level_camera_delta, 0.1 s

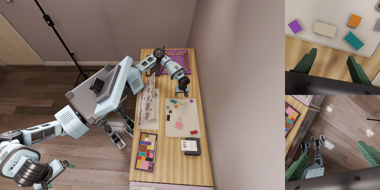R -438 780 42, 0 100 0, -73 0 -69, 110. L 252 1233 713, 0 100 0, -100 0 0, 68. Base. Camera 1310, -6 86 51, 100 7 0

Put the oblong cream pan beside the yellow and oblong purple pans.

R500500500 L523523470500506499500 B500500500
